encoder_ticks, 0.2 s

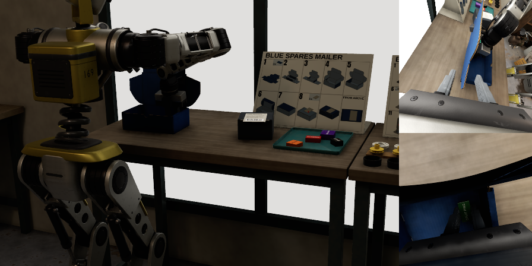R joints 90 20 -114 91 79 -63 75, 475 -62 22, 18 0 -98, 2 -100 0, 24. L joints 86 43 -82 71 127 -76 -62, 534 144 209, -5 -71 -70, -99 -2 10, 46. Torso joints 378. Base. Camera -1333 -1031 541, 87 41 -27, 42 -91 -3
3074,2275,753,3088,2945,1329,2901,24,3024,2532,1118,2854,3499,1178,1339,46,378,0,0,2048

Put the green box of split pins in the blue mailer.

3069,2274,751,3085,2942,1332,2902,0,3023,2532,1118,2854,3499,1178,1339,46,378,0,0,2048
